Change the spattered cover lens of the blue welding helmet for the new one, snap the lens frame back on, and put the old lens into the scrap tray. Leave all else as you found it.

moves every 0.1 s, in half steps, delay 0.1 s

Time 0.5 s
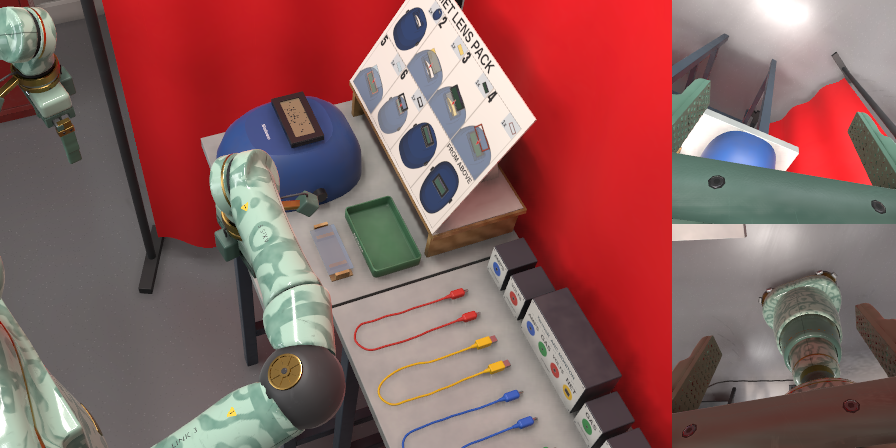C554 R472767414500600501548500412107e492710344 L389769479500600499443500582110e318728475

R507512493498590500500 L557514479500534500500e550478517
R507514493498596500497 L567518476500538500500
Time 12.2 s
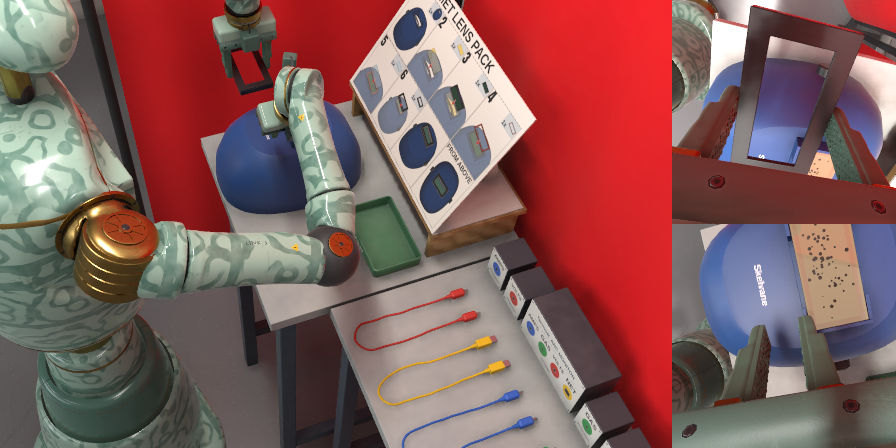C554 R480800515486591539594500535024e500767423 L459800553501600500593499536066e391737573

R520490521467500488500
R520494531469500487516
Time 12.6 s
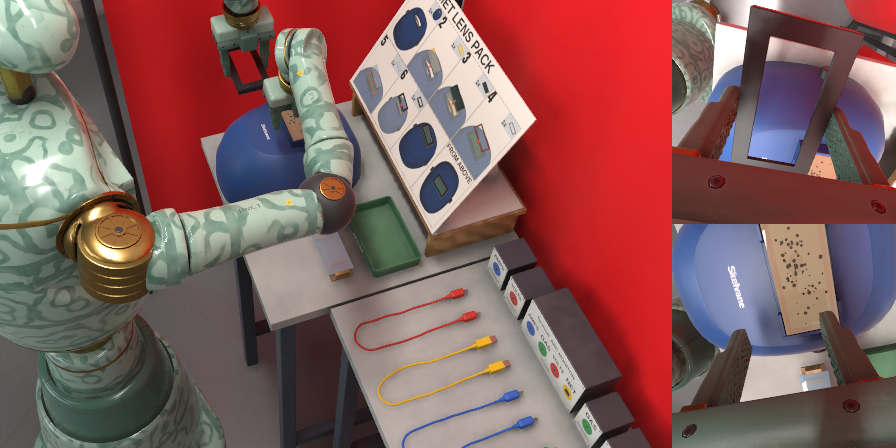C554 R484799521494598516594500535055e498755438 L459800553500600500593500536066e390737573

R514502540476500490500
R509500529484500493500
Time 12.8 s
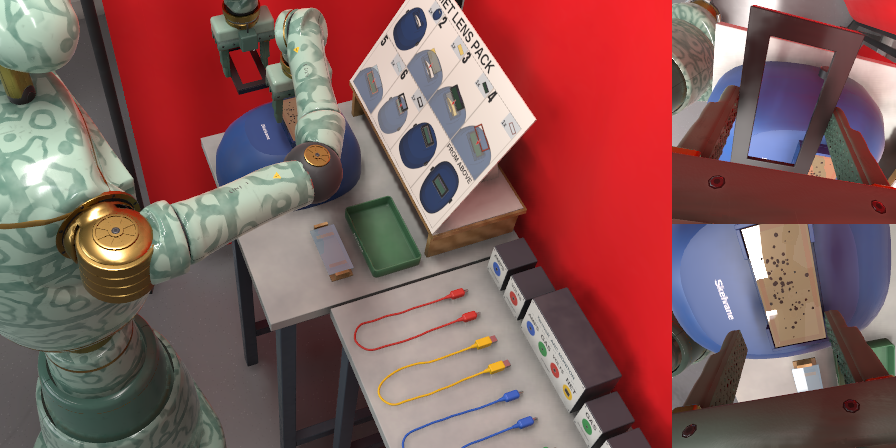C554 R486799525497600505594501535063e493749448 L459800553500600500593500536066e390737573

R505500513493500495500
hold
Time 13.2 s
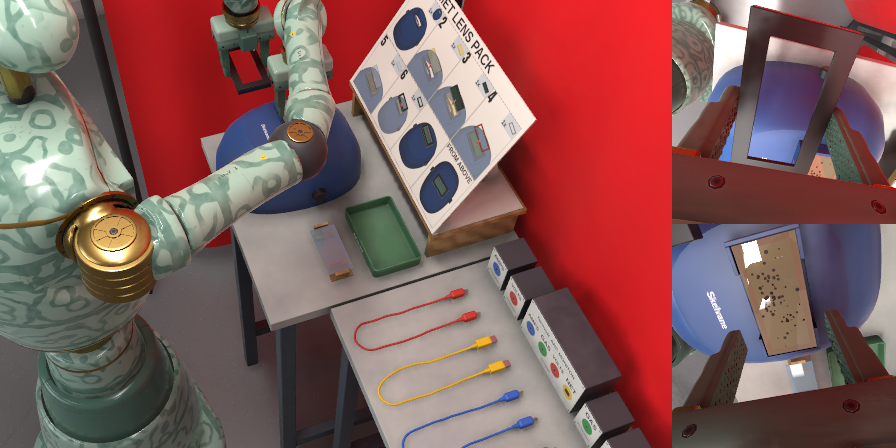C554 R487799528500600500594500535063e487746456 L459800553500600500593500536066e390737573

R494520509
R491538516
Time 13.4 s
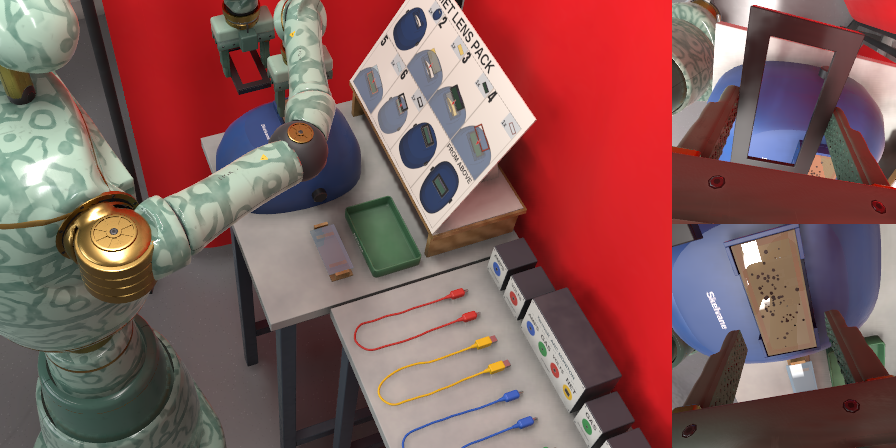C554 R487800528500600500594500535063e487746456 L459800553500600500593500536066e390737573

R492544514500498498500
R495536507
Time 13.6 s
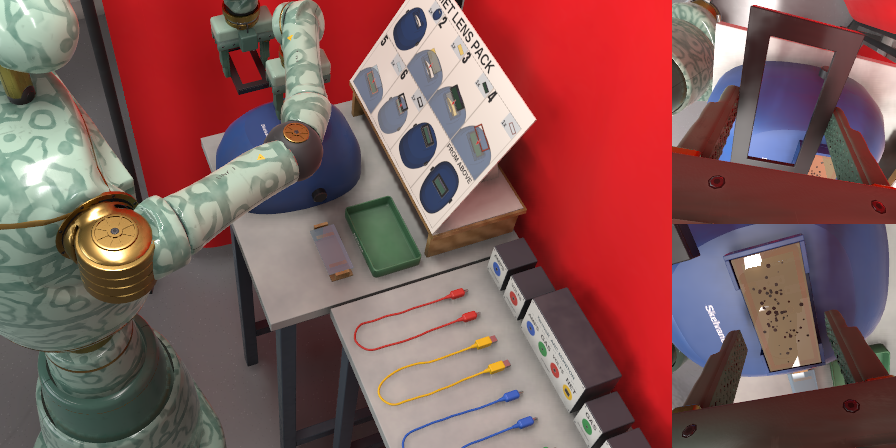C554 R486805530500600500594500535063e485748457 L459800553500600500593500536066e390737573

R498522500
hold
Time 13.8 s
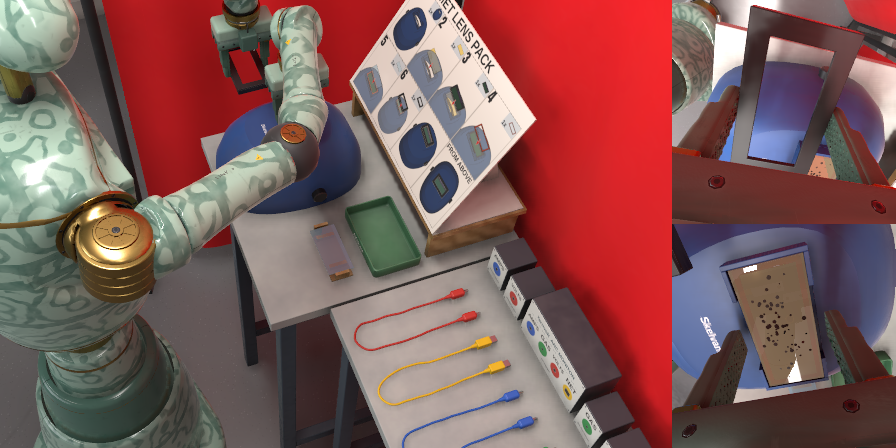C554 R486808531501600500593499535063e484750458 L459800553500600500593500536066e390737573

hold
hold
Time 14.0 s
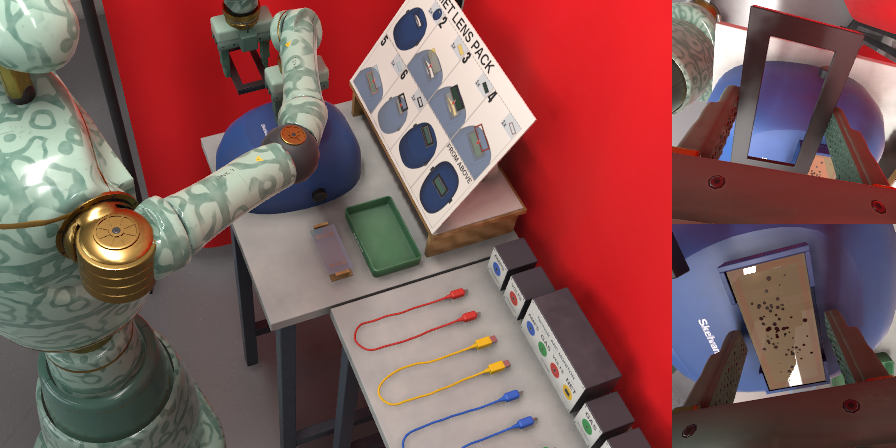C554 R486809531501600500593499536063e484751458 L459800553500600500593500536066e390737573

R500500500500500500497
hold
R498500498500500500497
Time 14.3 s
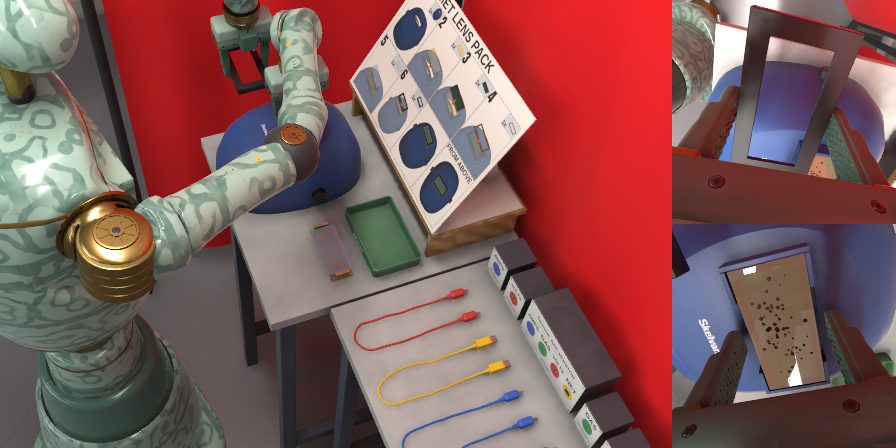C554 R486809531501600500593499535060e484751458 L459800553500600500593500536066e390737573

hold
R500498498500500500497
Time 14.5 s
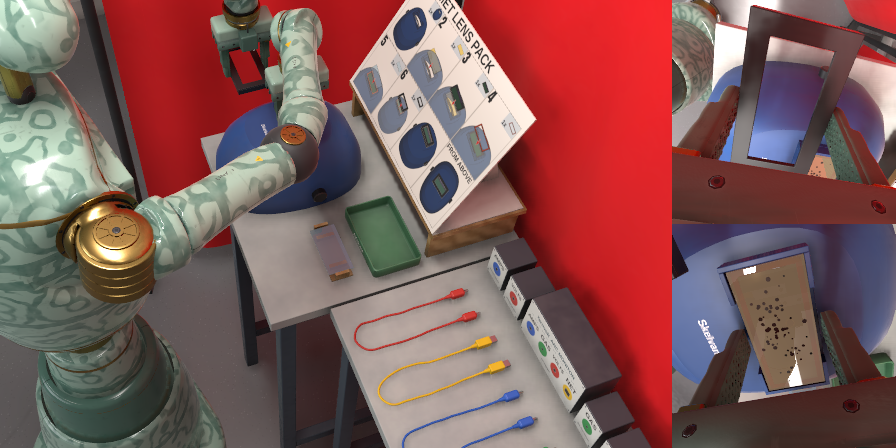C554 R486809531501600500593499536057e484751458 L459800553500600500593500536066e390737573

R500498500
R500498500500500500497
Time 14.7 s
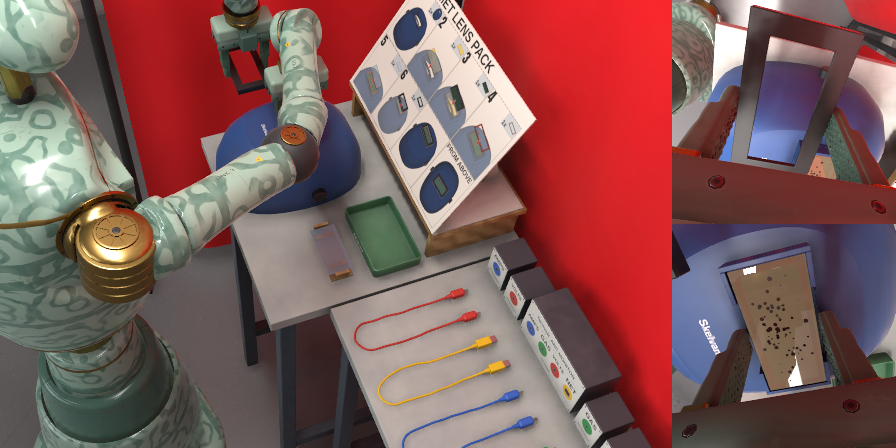C554 R486809531501600500593499536054e484751458 L459800553500600500593500536066e390737573

hold
R500500498502500500497
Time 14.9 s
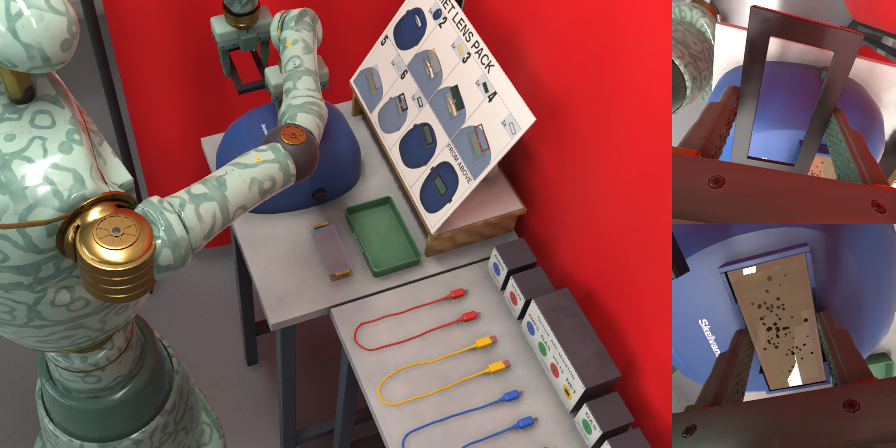C554 R486809531501600500593499536051e484751458 L459800553500600500593500536066e390737573

hold
R500500498500500500497
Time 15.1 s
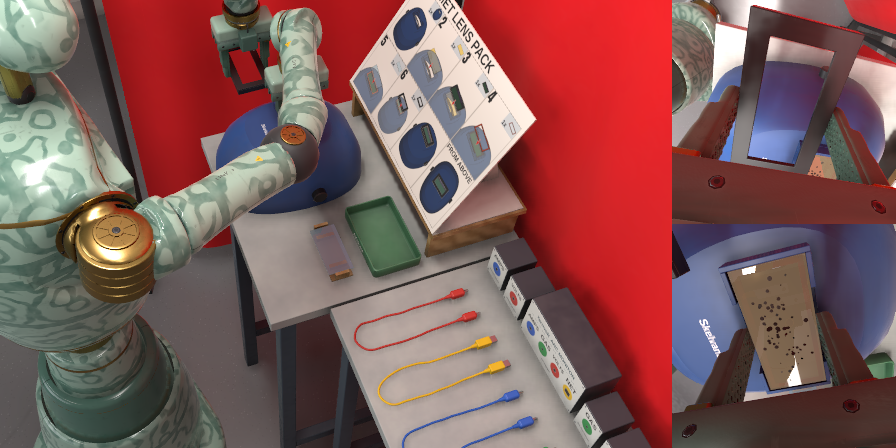C554 R486809531501600500593499536051e484751458 L459800553500600500593500536066e390737573

hold
hold
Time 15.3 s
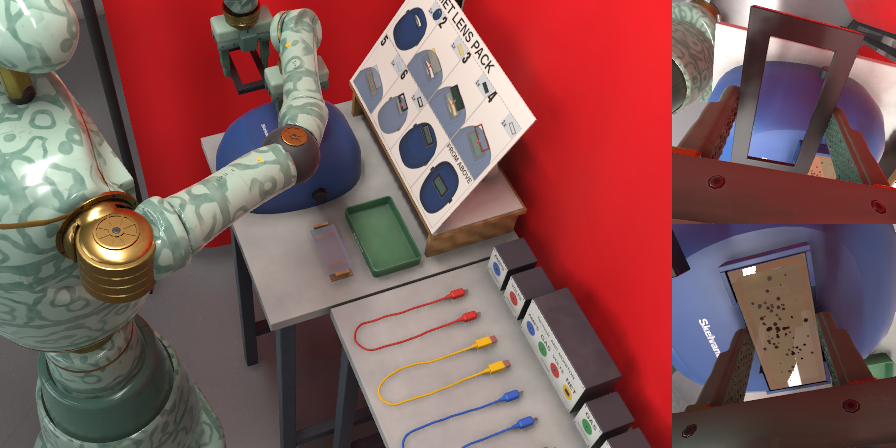C554 R486809531501600500593499536050e484751458 L459800553500600500593500536066e390737573

R500486500
R504472497
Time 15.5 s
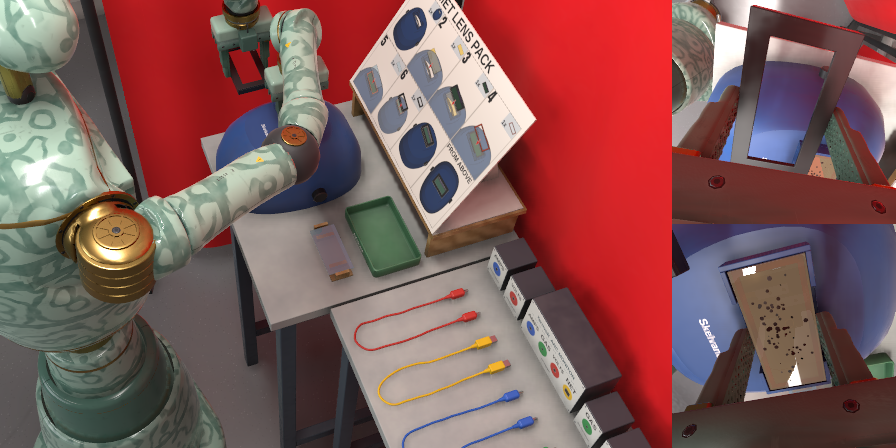C554 R486809531501600500593499536050e484751458 L459800553500600500593500536066e390737573

R517462481
R535464457
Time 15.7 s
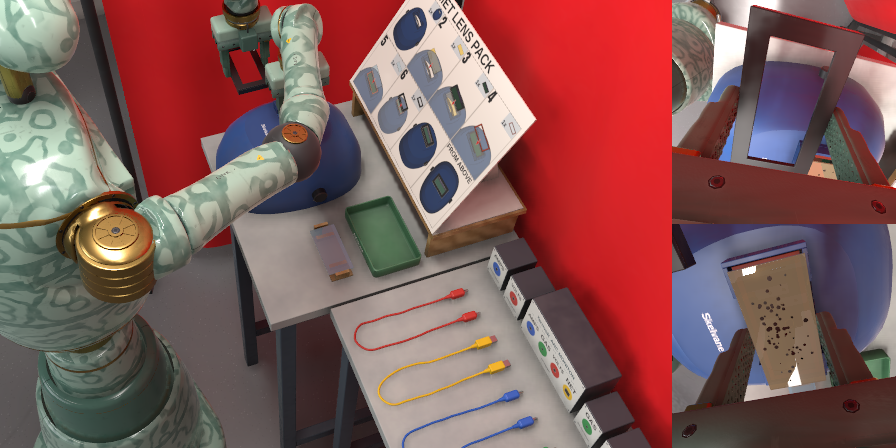C554 R486805530501600500593499536050e485750458 L459800553500600500593500536066e390737573

R555478435502502498500
R567494423
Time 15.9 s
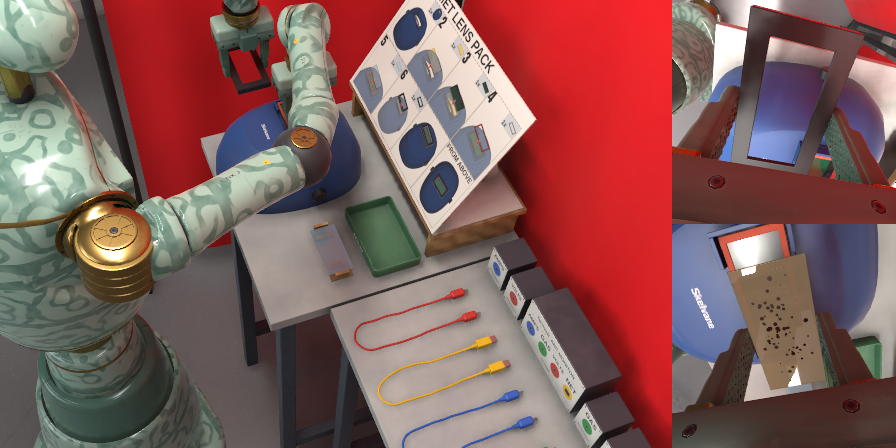C554 R491802525501600501593499535050e489747454 L459800553500600500593500536066e390737573

R574502415500500498500
R574504415500500498500
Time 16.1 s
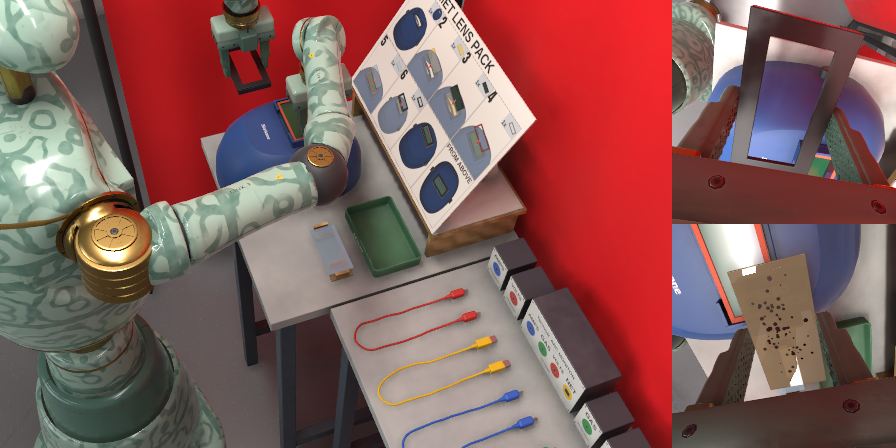C554 R498802517502600501594497535050e495747445 L459800553500600500593500536066e390737573

R574506415499500496500
R572508416
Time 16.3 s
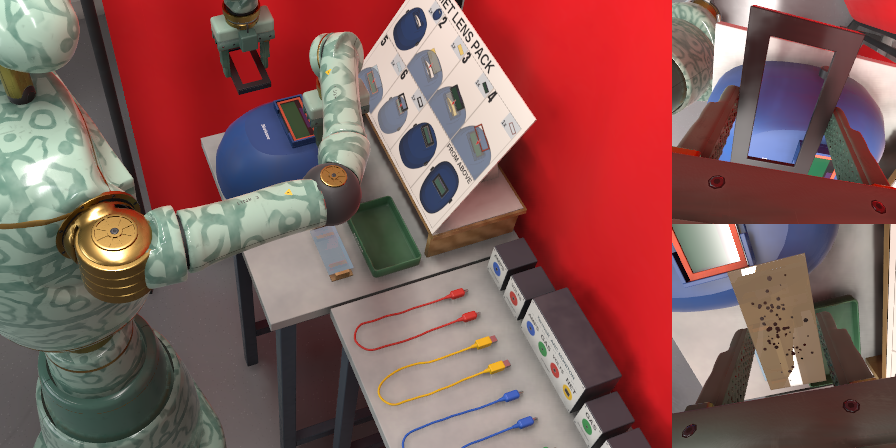C554 R506802508503600502594496535050e500747436 L459800553500600500593500536066e390737573

R572516416502500498500
R569528420502500498500
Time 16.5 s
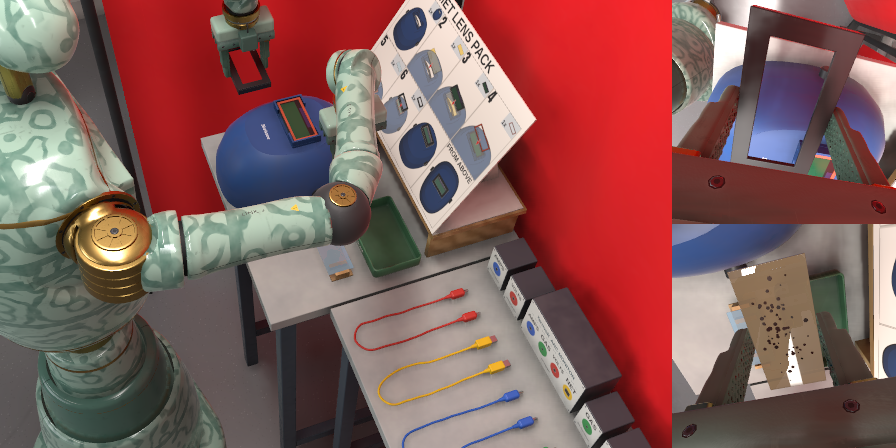C554 R514803499505600502594495535050e503747428 L459800553500600500593500536066e390737573

R558552430
R549572444
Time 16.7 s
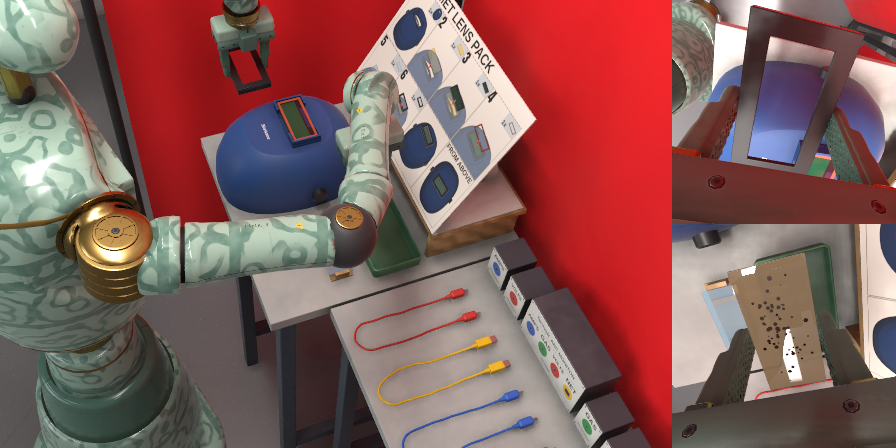C554 R521807491505600503593494535050e505749419 L459800553500600500593500536066e390737573

R537590457
R526594467
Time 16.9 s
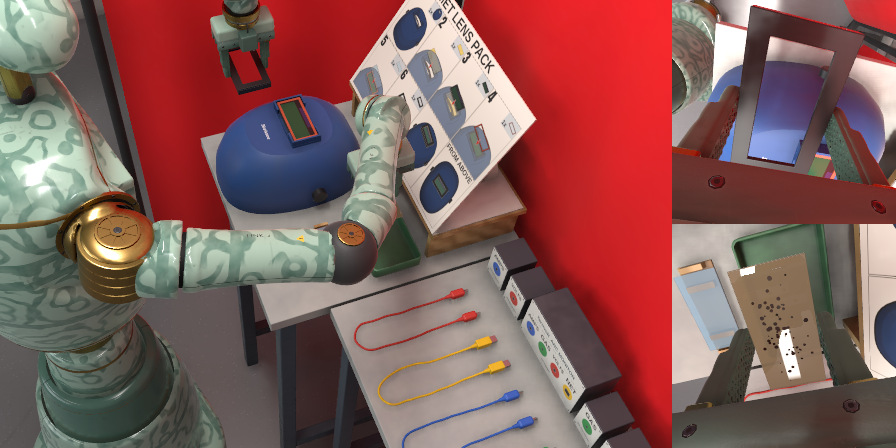C554 R526816485505600502593494535050e505753415 L459800553500600500593500536066e390737573

R520580476
R513558483
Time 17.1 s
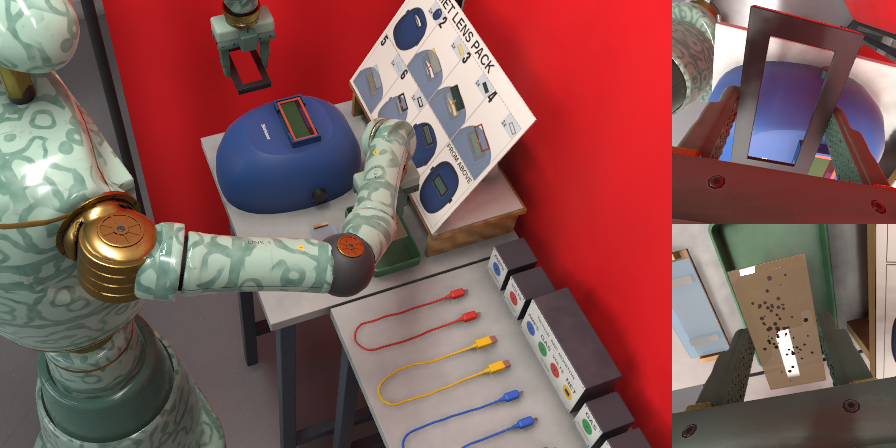C554 R529826482505600502594495535050e505758413 L459800553500600500593500536066e390737573

R505530493
R502510498
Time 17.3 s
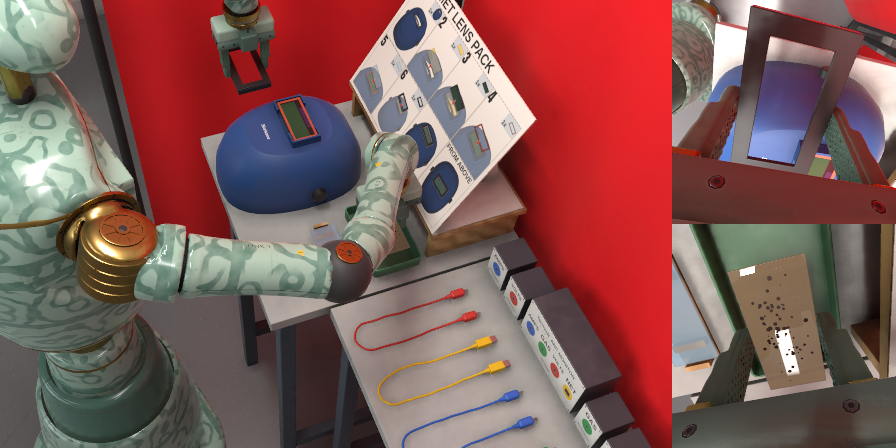C554 R530831480505600502594494535050e504761412 L459800553500600500593500536066e390737573

hold
hold
R495514515
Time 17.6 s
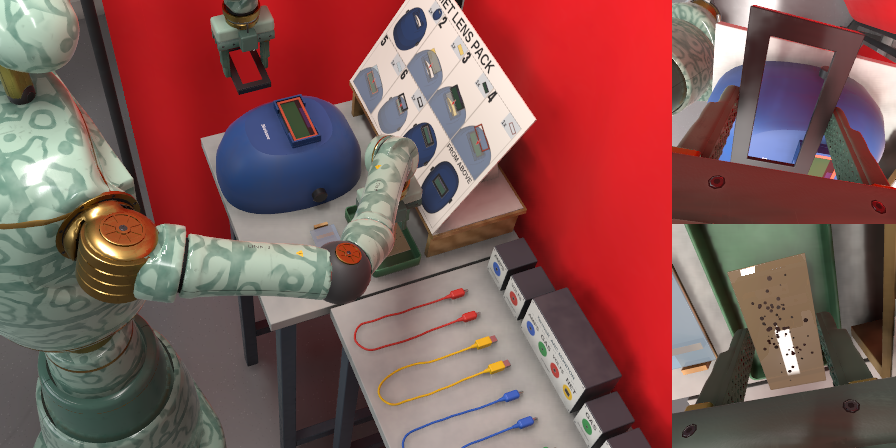C554 R530832480505600502593494535050e504762412 L459800553500600500593500536066e390737573

R491532528
R492544524
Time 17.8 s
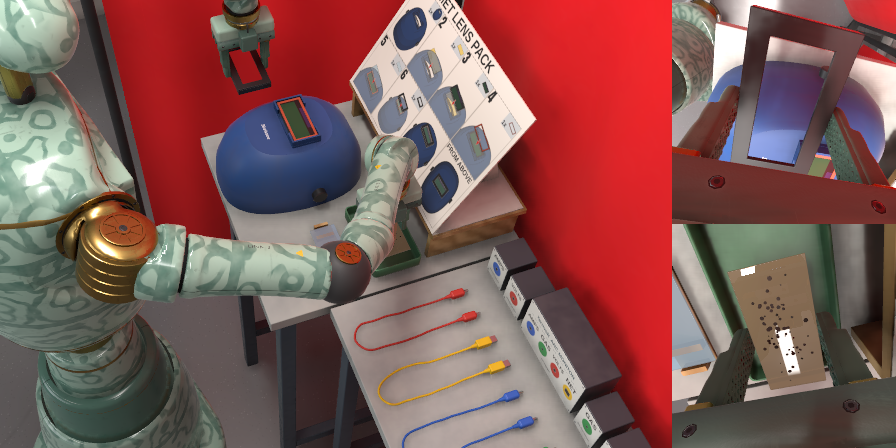C554 R530833481505600502594494535050e503763413 L459800553500600500593500536066e390737573

R498546509
R500538500
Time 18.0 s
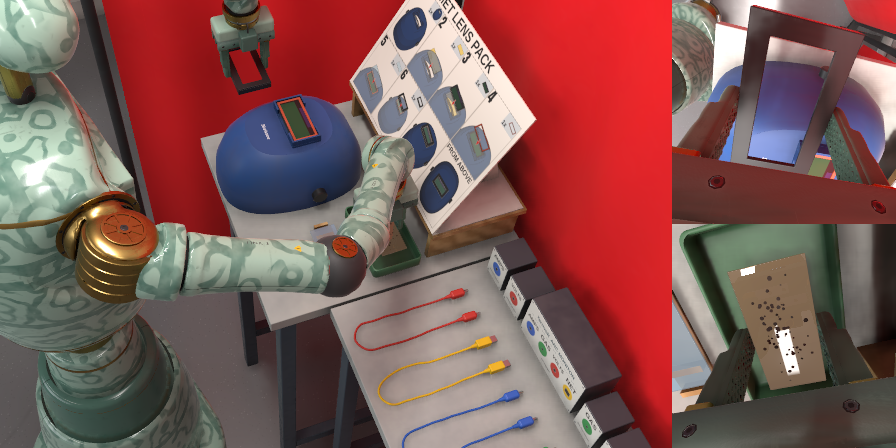C554 R529837485505600502594494535050e502765417 L459800553500600500593500536066e390737573

R500522498
R500510500
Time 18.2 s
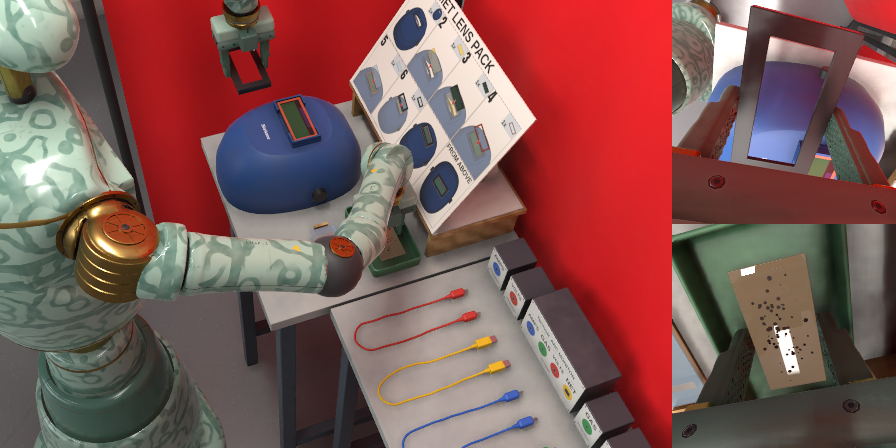C554 R529842485505600502594494535050e501768418 L459800553500600500593500536066e390737573

R500502500
hold
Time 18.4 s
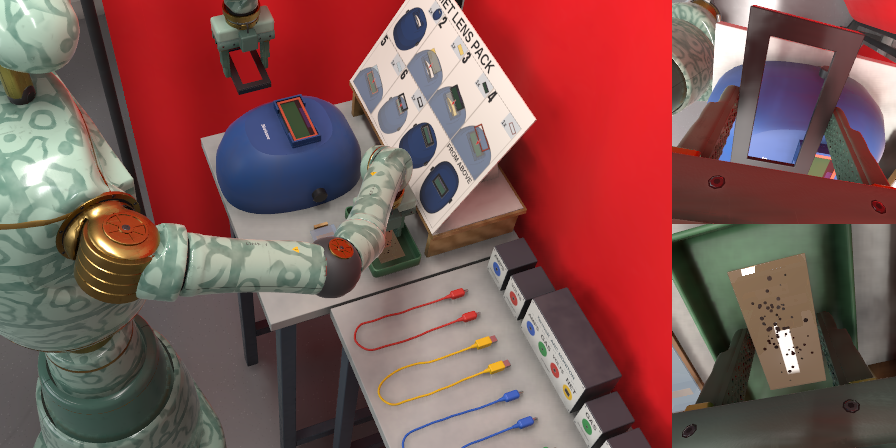C554 R529843484505600502594494535050e501768419 L459800553500600500593500536066e390737573

hold
hold
hold
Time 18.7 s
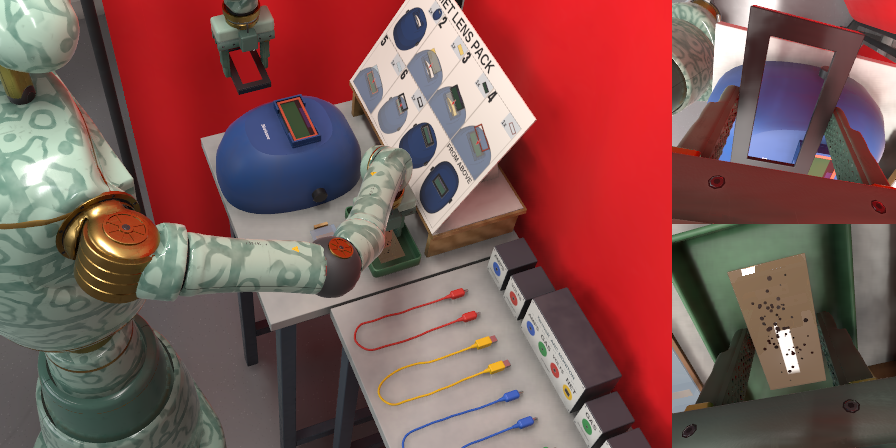C554 R529843485505600502593494535050e501768419 L459800553500600500593500536066e390737573

R500498500500500500506
hold
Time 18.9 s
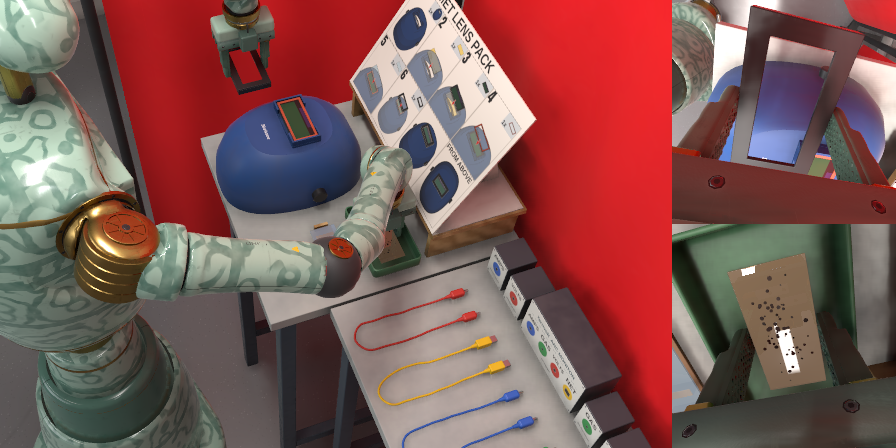C554 R529843485505600502593494535050e501768418 L459800553500600500593500536066e390737573

R498500498
R498500498
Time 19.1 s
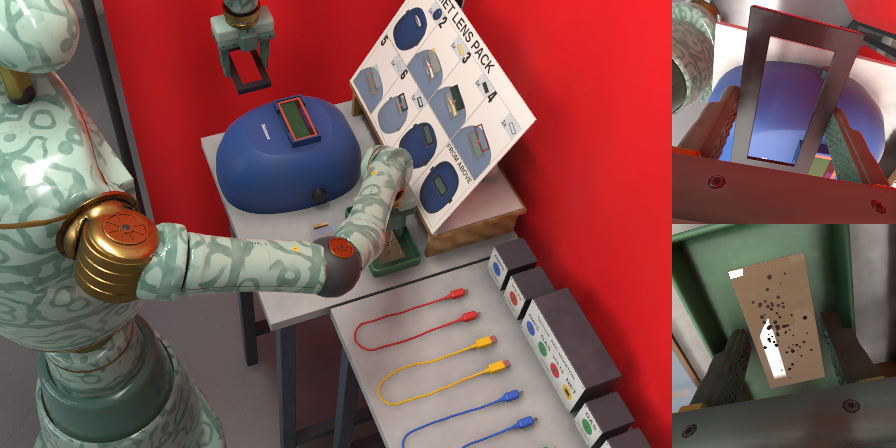C554 R529843485505600502594494535056e501768419 L459800553500600500593500536066e390737573

R500488498
R500466500
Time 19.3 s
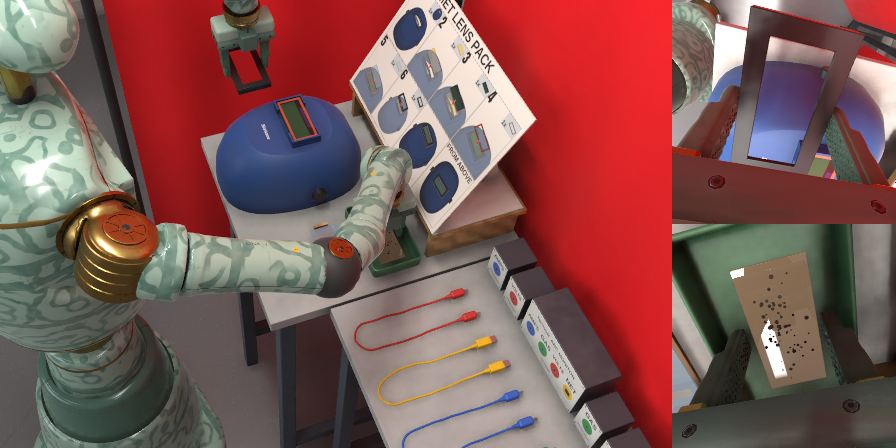C554 R529843484505600502593494535056e501768418 L459800553500600500593500536066e390737573

R500448500
R498440500
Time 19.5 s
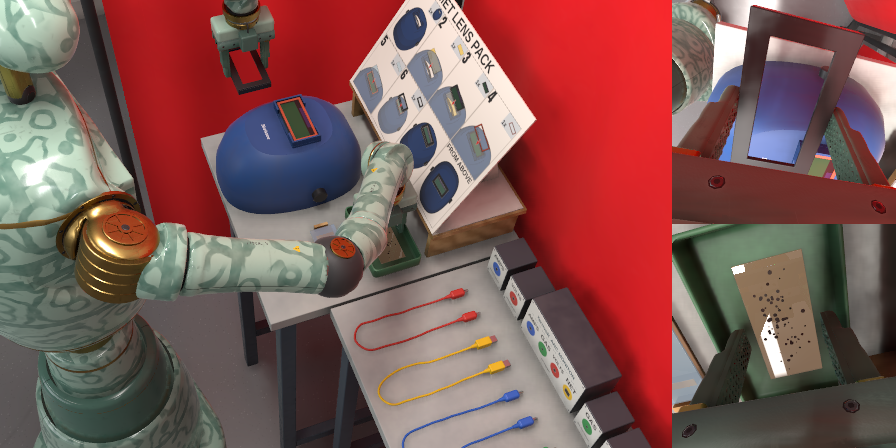C554 R529839485506600502593494535056e501767418 L459800553500600500593500536066e390737573

R482444491
R451458476498500502500
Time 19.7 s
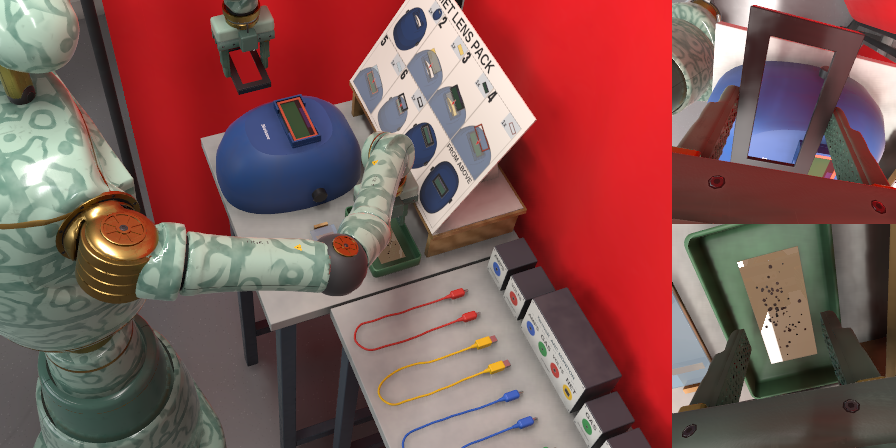C554 R529833484506600502594494535056e503764416 L459800553500600500593500536066e390737573

R422480463497500505503
R407504456497500507500
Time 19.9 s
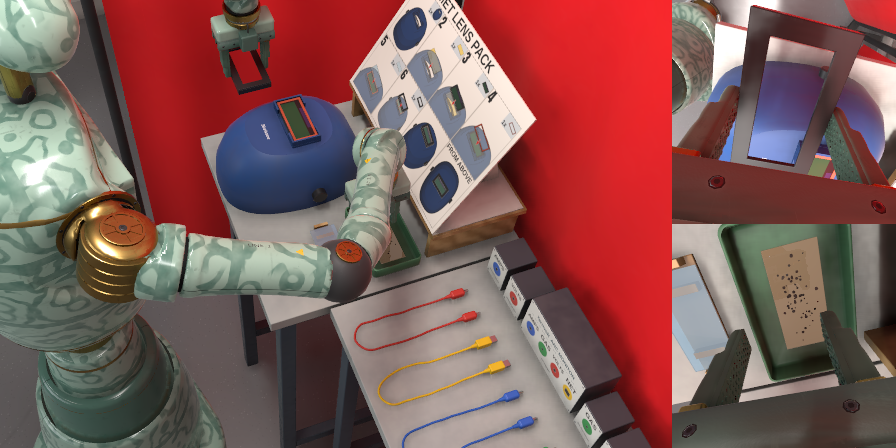C554 R523829482505600502593495535056e504761412 L459800553500600500593500536066e390737573

R411518457498500509500
R429518466
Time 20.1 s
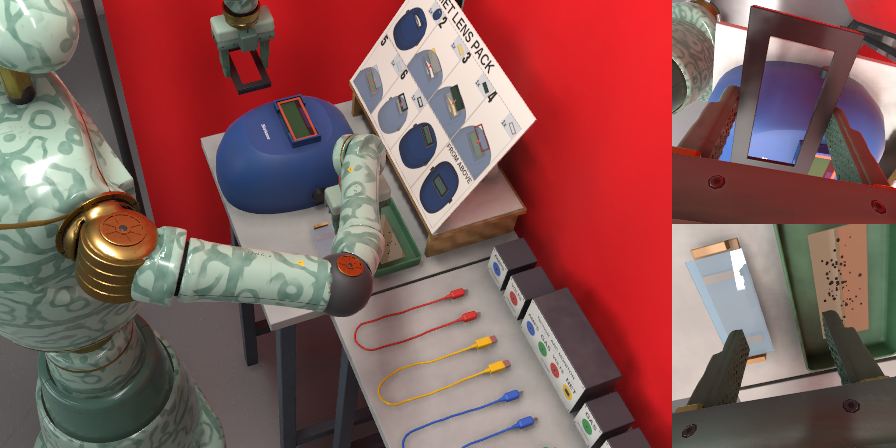C554 R513830477503600501594497535059e504762407 L459800553500600500593500536066e390737573

R453512478499502504500
R478506490
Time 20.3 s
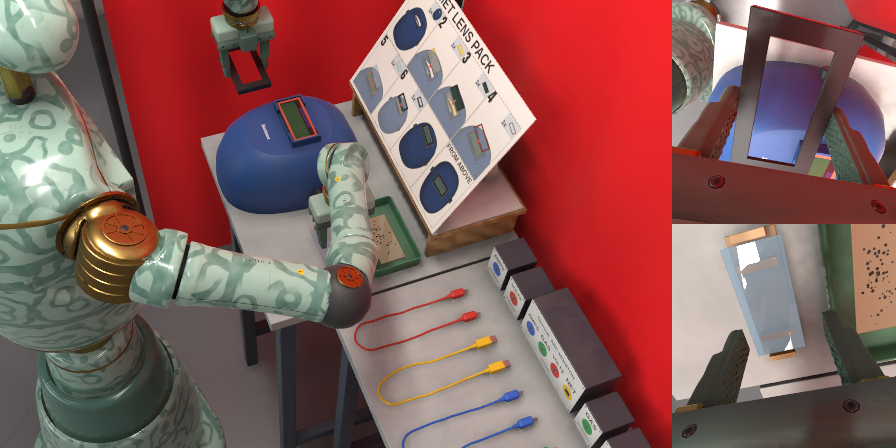C554 R506832474501600501594498535059e504763403 L459800553500600500593500536066e390737573

R495502497498500502500
hold
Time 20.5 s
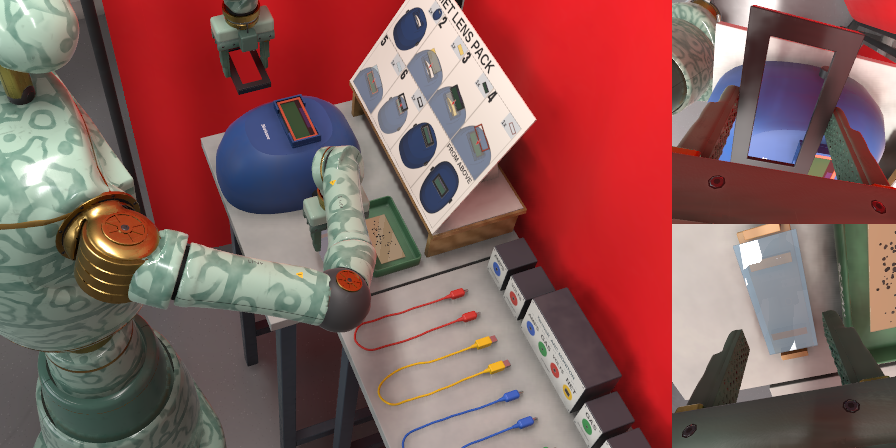C554 R505832473501600500594499534059e504764402 L459800553500600500593500536066e390737573

hold
R496520509
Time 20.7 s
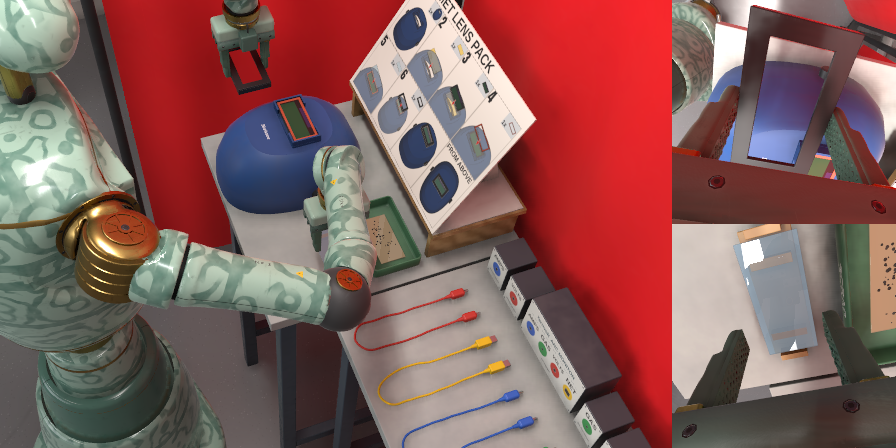C554 R505832473500600500594500535059e504764402 L459800553500600500593500536066e390737573

R491540518
R493546516
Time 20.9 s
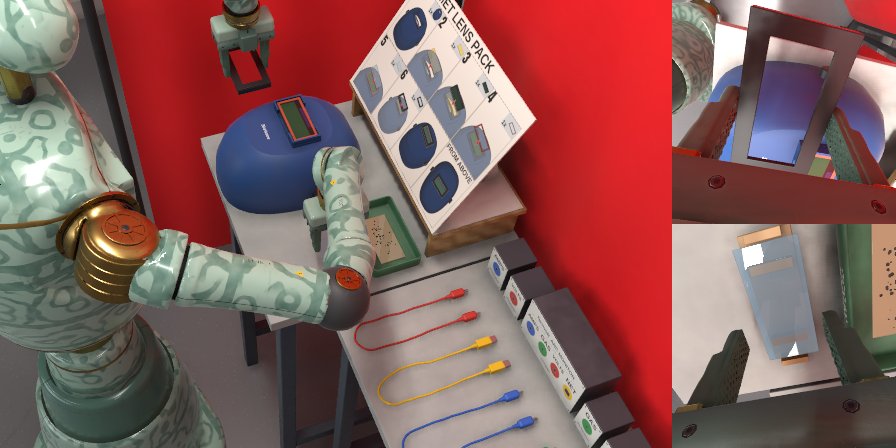C554 R505835475500600500594500535059e503765403 L459800553500600500593500536066e390737573

R497536507
R498522500
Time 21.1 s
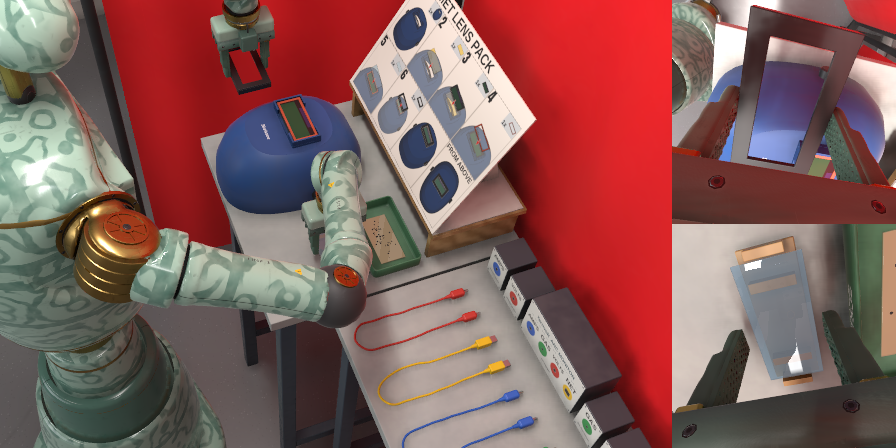C554 R504840476500600500594500535059e502768405 L459800553500600500593500536066e390737573

hold
hold
